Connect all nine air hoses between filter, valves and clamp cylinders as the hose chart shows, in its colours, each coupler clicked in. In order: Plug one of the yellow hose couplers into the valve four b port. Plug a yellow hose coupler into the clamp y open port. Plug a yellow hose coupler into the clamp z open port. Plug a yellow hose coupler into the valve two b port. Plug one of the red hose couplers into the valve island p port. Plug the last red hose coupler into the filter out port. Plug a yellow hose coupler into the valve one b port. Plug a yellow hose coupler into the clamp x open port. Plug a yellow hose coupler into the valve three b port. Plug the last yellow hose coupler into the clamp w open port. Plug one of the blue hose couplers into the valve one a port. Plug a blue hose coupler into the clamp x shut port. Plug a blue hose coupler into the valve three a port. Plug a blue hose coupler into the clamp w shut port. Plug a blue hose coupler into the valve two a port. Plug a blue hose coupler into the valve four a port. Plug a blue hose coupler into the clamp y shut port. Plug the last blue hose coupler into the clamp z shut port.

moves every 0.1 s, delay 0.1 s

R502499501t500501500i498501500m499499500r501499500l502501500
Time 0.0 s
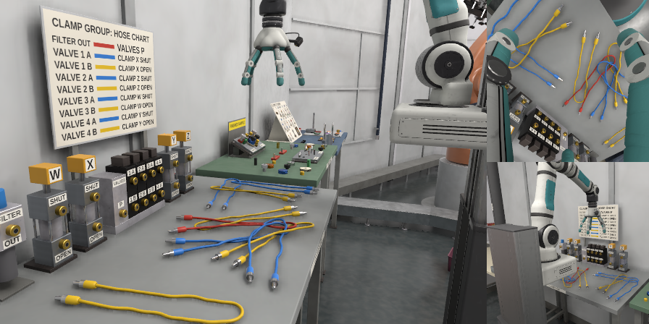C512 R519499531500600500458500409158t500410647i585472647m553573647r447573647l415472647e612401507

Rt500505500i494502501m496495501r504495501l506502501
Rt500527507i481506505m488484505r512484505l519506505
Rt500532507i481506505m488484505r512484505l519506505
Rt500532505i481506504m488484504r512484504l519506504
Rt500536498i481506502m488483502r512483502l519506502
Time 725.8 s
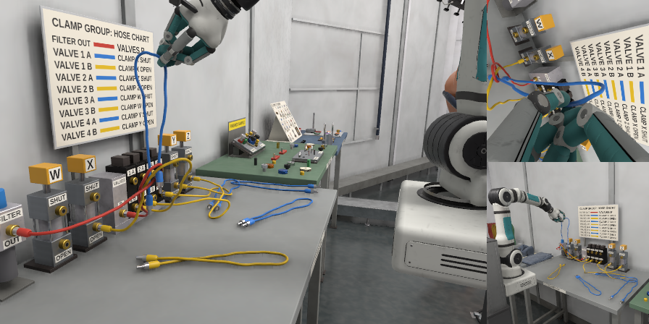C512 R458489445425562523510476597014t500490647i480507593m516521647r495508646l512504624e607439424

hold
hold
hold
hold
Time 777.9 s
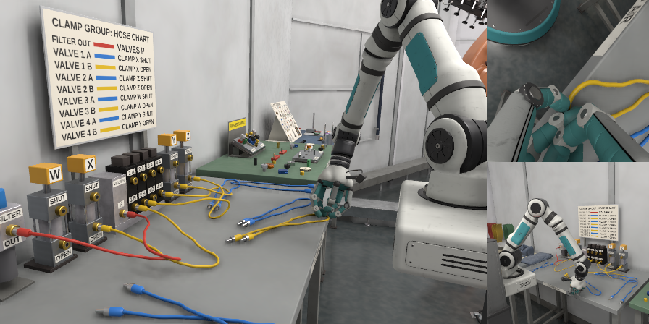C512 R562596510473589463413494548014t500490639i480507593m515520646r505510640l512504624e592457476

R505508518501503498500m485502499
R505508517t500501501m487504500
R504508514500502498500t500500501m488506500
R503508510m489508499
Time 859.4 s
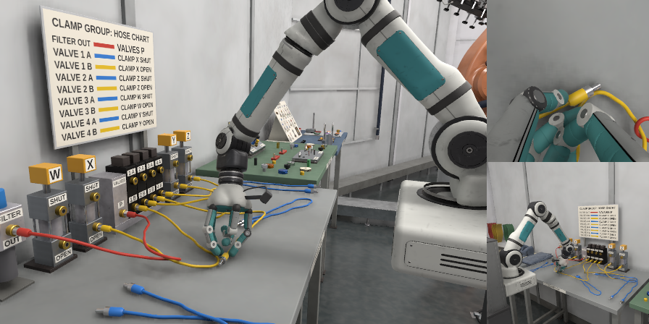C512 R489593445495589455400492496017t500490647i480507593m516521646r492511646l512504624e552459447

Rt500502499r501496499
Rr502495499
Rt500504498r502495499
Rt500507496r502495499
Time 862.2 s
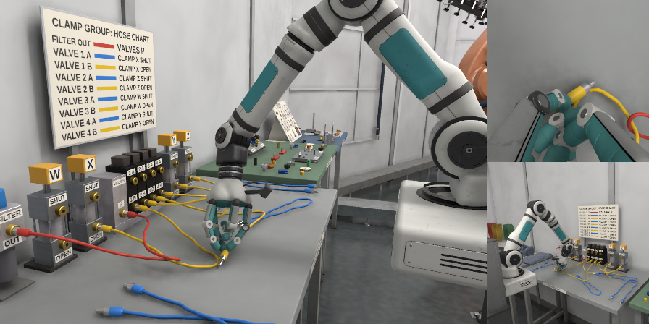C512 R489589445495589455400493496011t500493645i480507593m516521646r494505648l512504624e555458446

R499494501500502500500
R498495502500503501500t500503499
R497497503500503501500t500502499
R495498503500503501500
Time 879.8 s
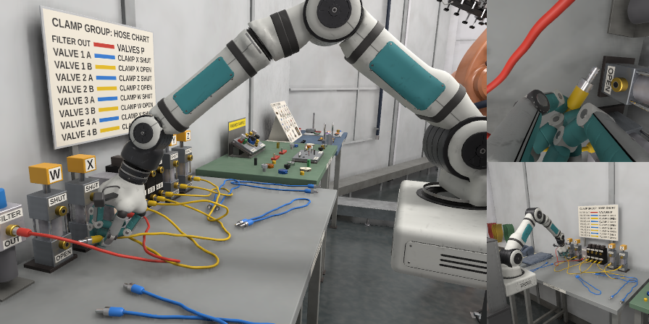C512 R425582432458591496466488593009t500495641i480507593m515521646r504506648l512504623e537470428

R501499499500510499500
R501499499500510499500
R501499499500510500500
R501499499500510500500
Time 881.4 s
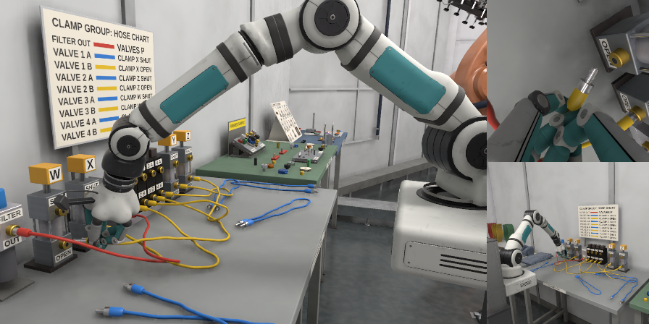C512 R425584429467593516524491597009t500497641i480507593m515521646r504506648l512505624e534474422

R500500499499510499500l501496503
R500499499499510499500t500508493l501495502
R501500499499510499500
R501499499500508500500
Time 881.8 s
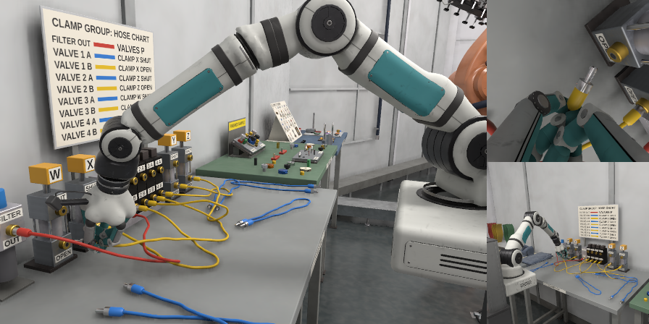C512 R424584429472594520539492592009t500497640i480507593m515521646r504507649l513505625e532477421

R501499500500505500500
hold
R501499501500501500500
hold
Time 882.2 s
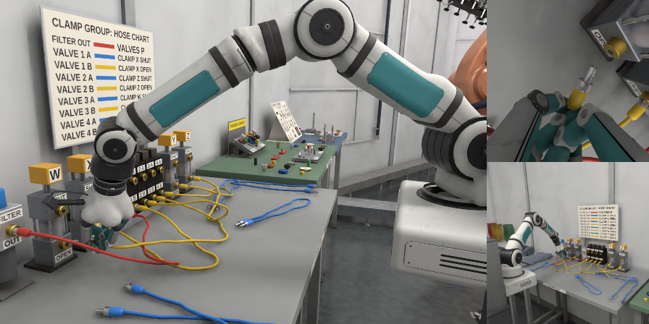C512 R424585429474594522545492589009t500497640i480507593m515521646r504507648l513505625e531477420

hold
R501499500499502500500
R501499500499504499500
R500500499499506498500
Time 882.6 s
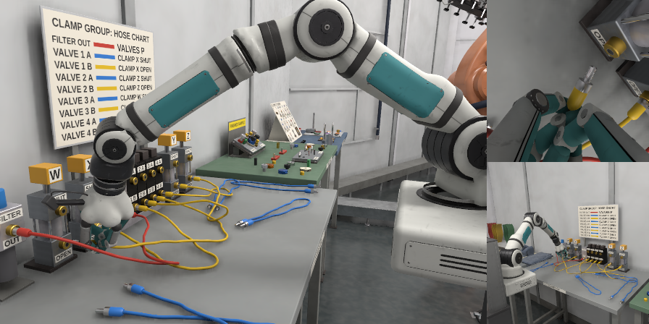C512 R424585429474594522547492588009t500497640i480507593m515521646r505507648l513505625e531478420

R499501499498507498500
R499500499498508499500
R499499499498509499500
R499500499498509498500
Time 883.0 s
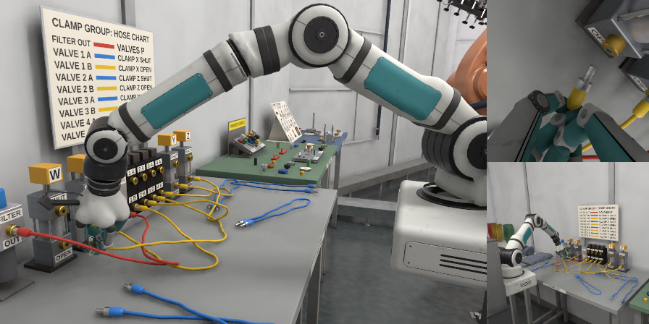C512 R424585428479595522557493582009t500497640i480507593m515521646r505506648l513505625e528482420

R499500499498509498500
R499500499498509498500
R499500499498508498500
R499500499498508498500
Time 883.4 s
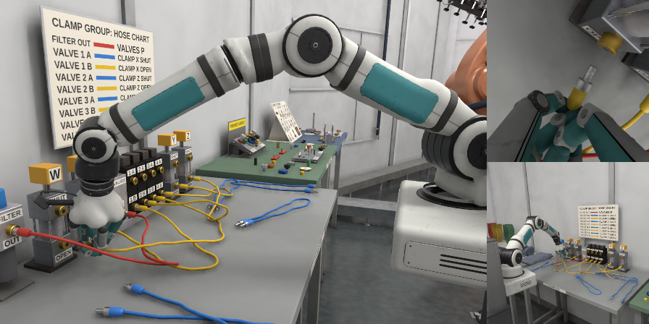C512 R423586427486597521567494574009t500497640i480507593m515521646r505507648l513505625e526486420

R499500500498508498500
R499500500499507499500
R498501501499505499500
R497500501
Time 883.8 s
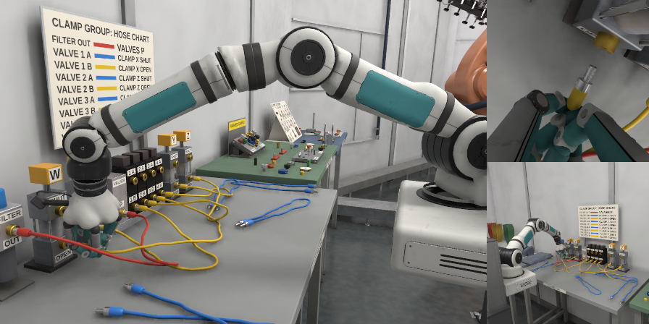C512 R422587427491597521575493566009t500497640i480507593m515521646r505507648l513505625e524491420

R497501502
R498500502
hold
R500499501
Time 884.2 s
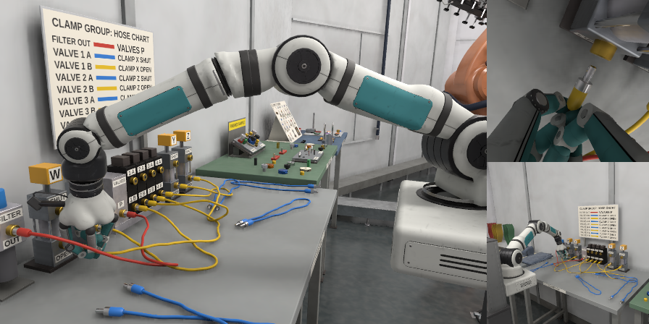C512 R420587428491598520575493566009t500496640i480507593m515521646r505507648l513505625e523493420

hold
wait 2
R501498501
R500498501
R499498501
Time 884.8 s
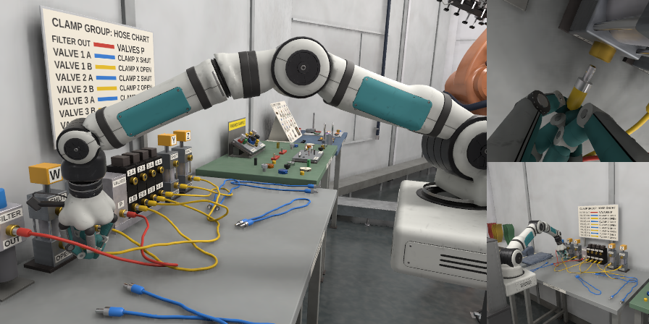C512 R420587428491598520575493566009t500497640i480507593m515521646r505507648l513505625e522493420

R499498502
R500498502
R500498502
R499498501
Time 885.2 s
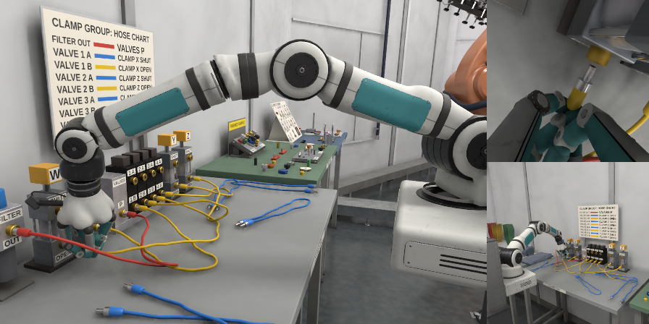C512 R419587428491598520575493566009t500497640i480507593m515521646r505507648l513505625e522495420

R499498501
R499499501
R499499502
R498498502
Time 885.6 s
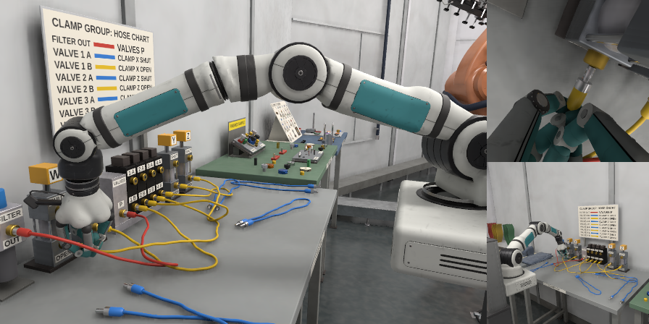C512 R418587429491598520575493566009t500497640i480507593m515521646r505507649l513505625e521496421

R497498501
Rt500500502l499498498
Rt500501502l498496498
Rt500502502l497494499
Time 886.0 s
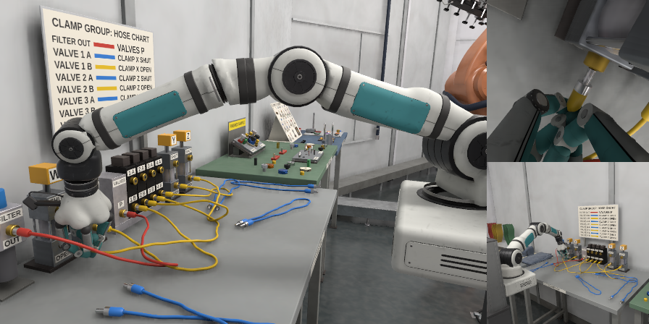C512 R418587429492598520575493566010t500496642i480507592m515521646r504508649l513506624e521497421

Rt500504500l498493500
Rt500506498l500493502
Rt500507495l502493504
R501497501
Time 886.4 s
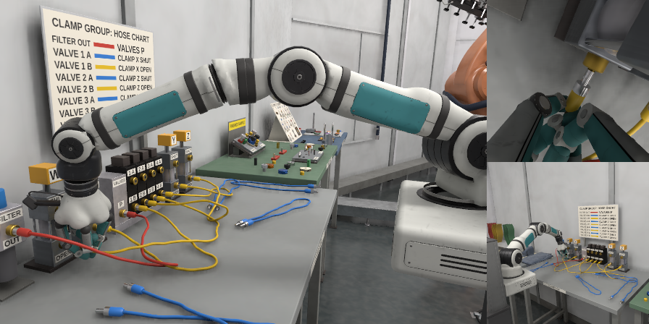C512 R418587429491598520575493566009t500496645i480507593m515521646r503507649l511504622e521497421

hold
R502498500
R502499499
R503499499
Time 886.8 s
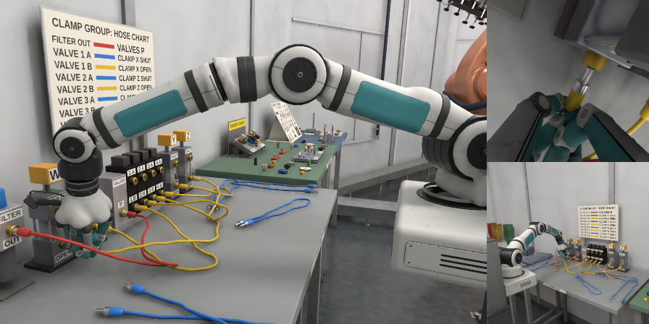C512 R418587429491598520575493566009t500496644i480507593m515521646r504506649l513503623e521496421

hold
Rt500498501l498502502
Rt500500499l497504503
Rt500502497l496506504
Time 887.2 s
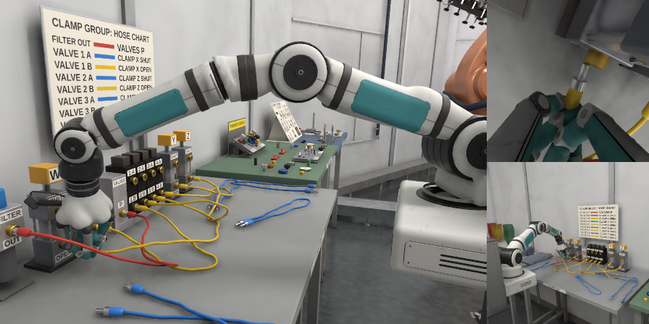C512 R418587429491598520575493566010t500495644i480507593m515521646r505506648l514502623e522495420

Rt500503496l495507504
Rt500504495l495506504
R503498501t500505495l497502502
Rl499499500
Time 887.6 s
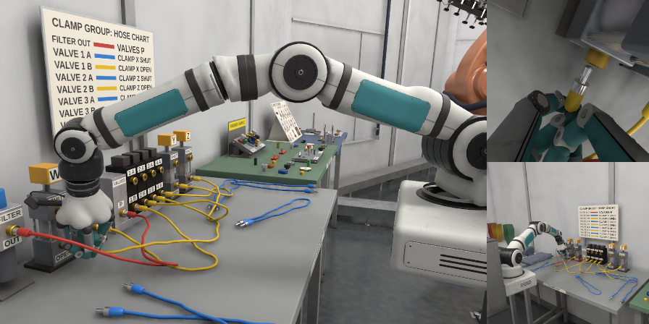C512 R419587429491598520575493566009t500496641i480507593m515521646r505507648l512506625e522495421

R503498502t500505496l500498500
Rt500504497
R502498503t500505496
Rt500506495
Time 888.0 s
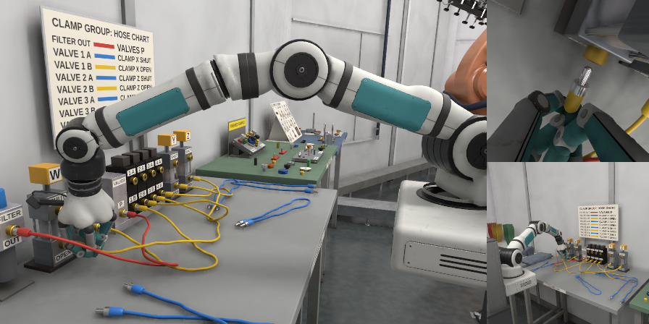C512 R419587429491598520575493566009t500496641i480507593m515521646r505506648l512505624e522494421

hold
R501499500t500506494
Rt500507494l500498501
Rt500508493l500497501
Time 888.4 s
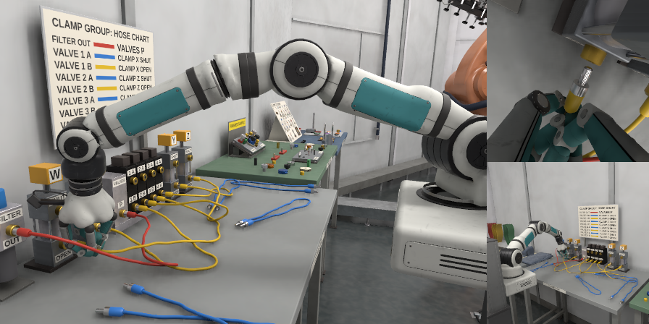C512 R419587430491598520575493566009t500497640i480507593m515521646r505506648l512505624e522494421

Rt500510492l500496502
R501500501500501501500t500511491l500495502
R501501501500502501500t500512491l501493503
R502501501500502500500t500513489l501492503
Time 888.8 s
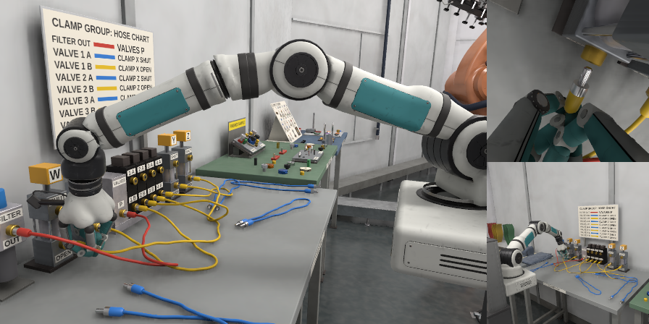C512 R419588430491597520576494565009t500497640i480507593m515521646r505507648l512506624e522494421

R502501500500502500500t500515488l501490503
R501502500500502500500
R501502500500502500500
R501501501500502500500
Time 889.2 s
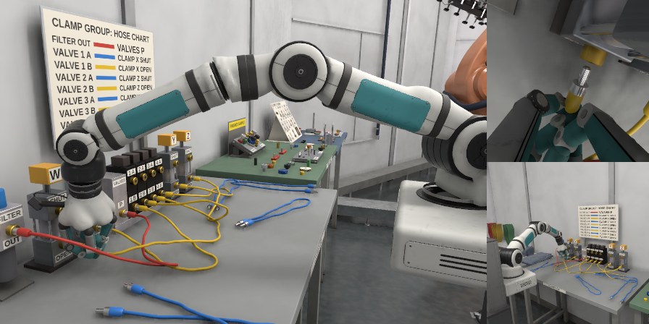C512 R419589430492598521578493563009t500497640i480507593m515521646r505507649l513505624e521496421

R501500501
hold
R502499500
hold
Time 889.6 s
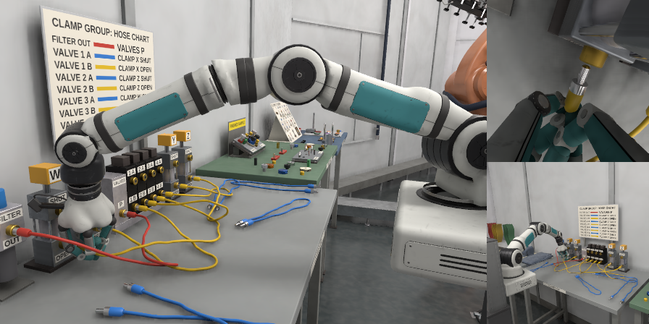C512 R419589430492598521578493562008t500498640i480507593m515521646r505507648l513505624e521496421

hold
R501499501
R501499502
R501499502
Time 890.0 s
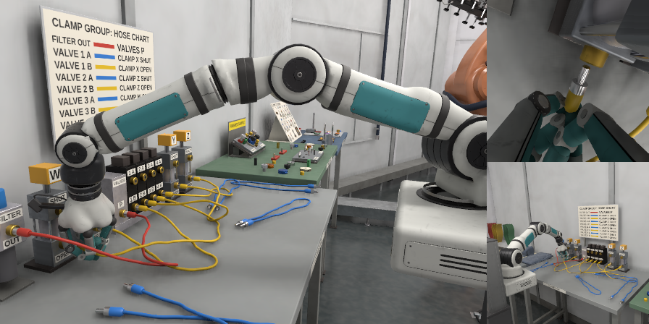C512 R419590430492598521578493562008t500498640i480507593m515521646r505507648l513505624e521496421

hold
R500499501
hold
R499499501
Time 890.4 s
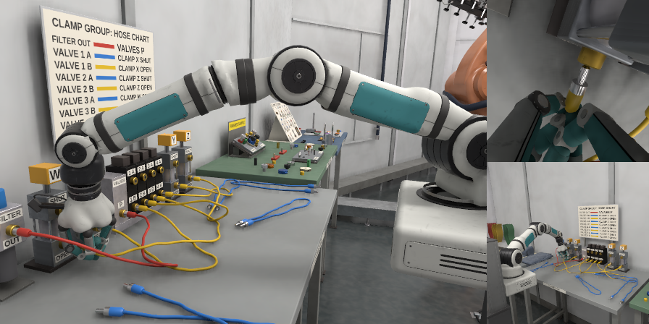C512 R419590430492598521578493562008t500498640i480507593m515521646r505507649l513505624e521497421

R499498501
R499498501
R500499501
R501499501
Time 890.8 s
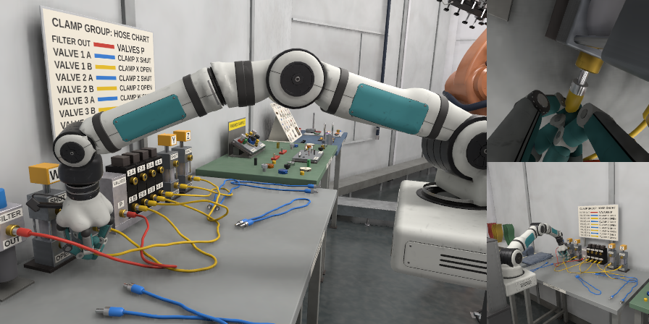C512 R418590430492598521578493562008t500498640i480507593m515521646r505507649l513505624e521498421

Rt500501500l499499500
Rt500503497
Rl498498501
Rt500503496l498498502
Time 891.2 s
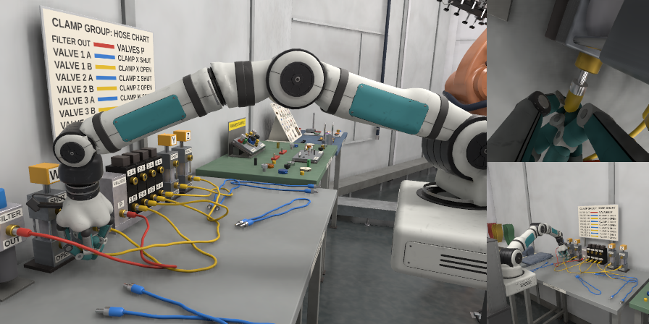C512 R418589431492598521578493562009t500497641i480507593m515521646r505507648l513504623e521498421

Rl498498503
R500498500t500504496l498498505
R499497500
R499497500
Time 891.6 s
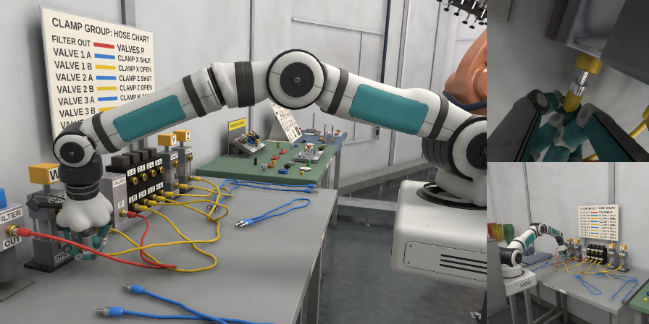C512 R418589430492598521578493562009t500496640i480507593m515521646r505506648l513504624e520498421

R499497501t500505498l499501501
R499497501t500509495
R498497501t500511492l499501502
Rt500512490
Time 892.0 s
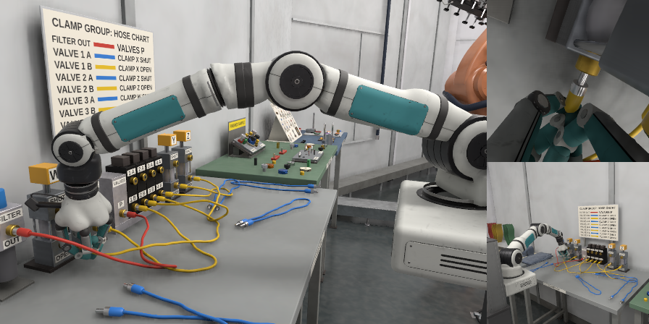C512 R417589430492598521578493562009t500498640i480507593m515521646r504508649l513506623e520499421

R498497501t500511491l498497504
R498496501l498495505
R498496501
R498497501
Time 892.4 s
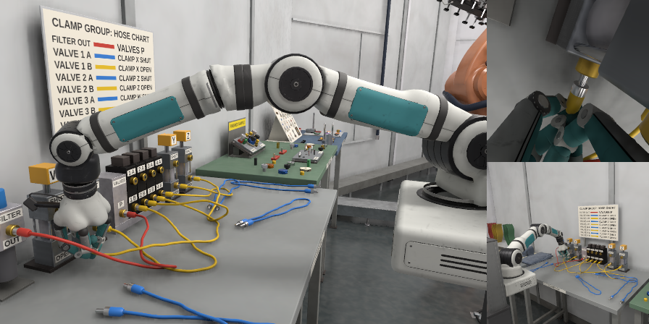C512 R417589430493598521578493562008t500499640i480507592m515521646r504508649l513506623e520500421

hold
R499498501
hold
hold
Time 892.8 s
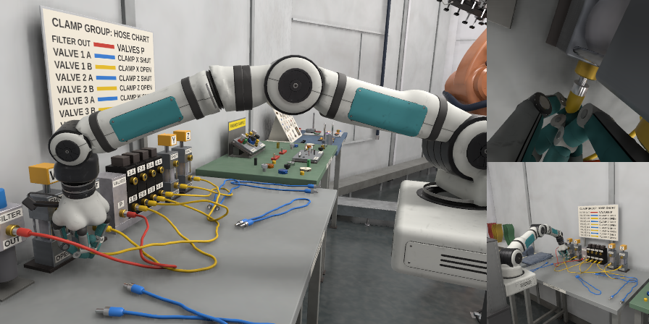C512 R416589430492598521578493562008t500499640i480507592m515521646r505508649l513506624e520501421

R499498502
hold
R499498502
R498498502
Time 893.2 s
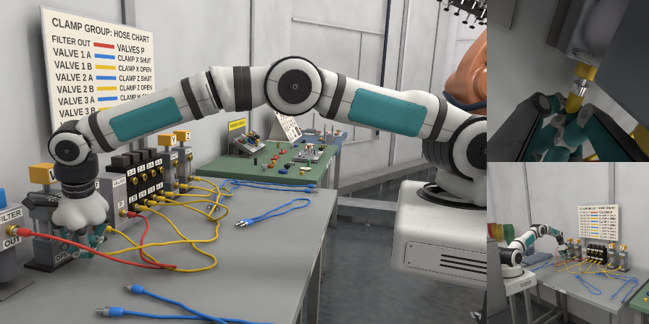C512 R416589430492598521578493562008t500499640i480507592m515521646r505508649l513506624e519501421

hold
R499498502t500499500l499496501
Rt500500498l499494502
Rt500499498l499492502
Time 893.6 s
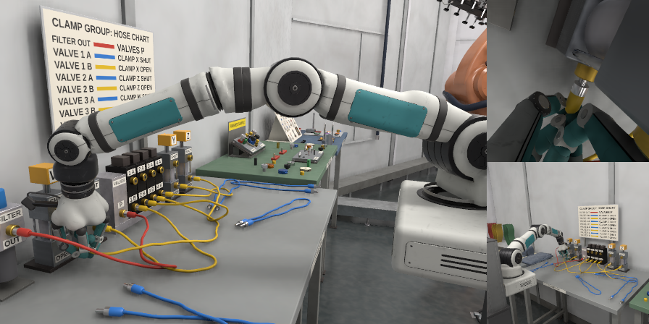C512 R416589430492598521578493562009t500497641i480507592m515521646r505508649l513506623e519502421

Rt500487502r489502503l499491503
Rt500486503r489502503l498491505
Rt500486502l499492505
Rt500486501r492504503l501493504
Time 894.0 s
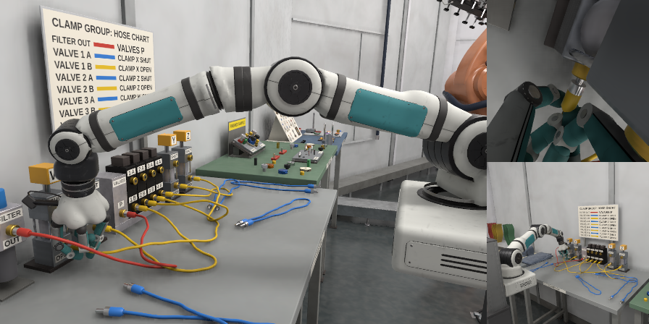C512 R416588431492597521578493562017t500483643i480507593m515521646r499507650l511503625e519501421

Rt500495500r492505503l504494502
Rt500502500l505495501
Rt500506501r493505503l505495499
Rl503495499
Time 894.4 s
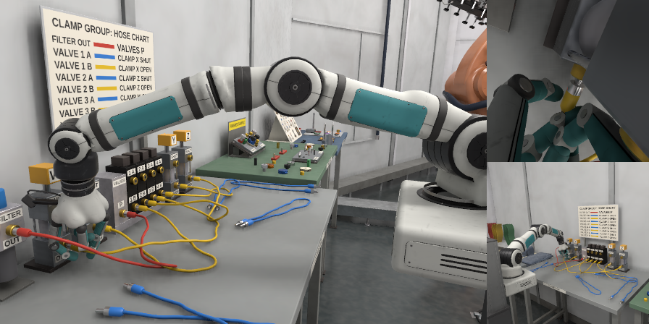C512 R415588431492597521579493562020t500480644i480507593m515521646r497508651l514504625e519501421

Rr493505502l501495498
Rr494506502l500495498
Rr494506502l498494499
Rl496495501
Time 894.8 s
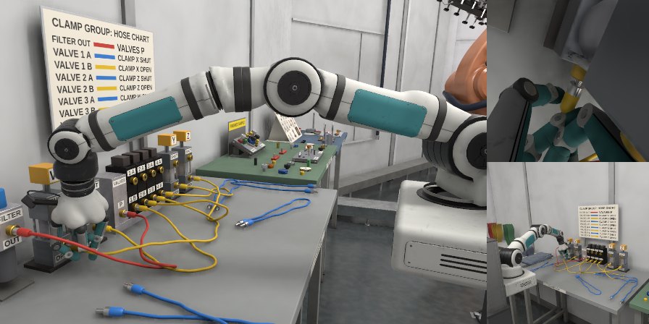C512 R415588431492597521579493562022t500482645i480507592m515521646r493511653l514504622e519502421

Rr494506502l495495504
Rl494497507
Ri500499502r494506502l496500507
Ri500499503l498502505
Rr494506502l500504503
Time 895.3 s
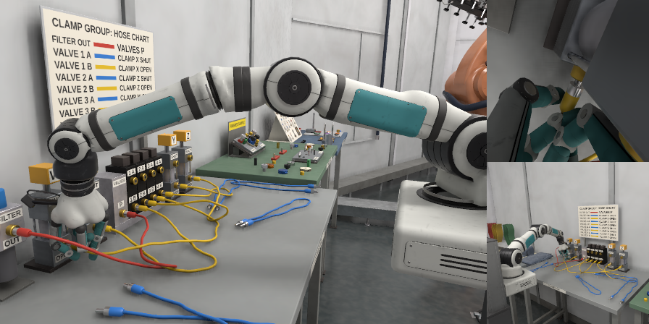C512 R415588431492597521579494562023t500482645i480506593m515521646r492513653l512503623e519501421

R502501499500497500500r494506502l502503501
R502500499501494500500r494506502l503501501
R503499499501492500500i500500499r494506502l503499500
R503498499501490500500r494506502l503496499
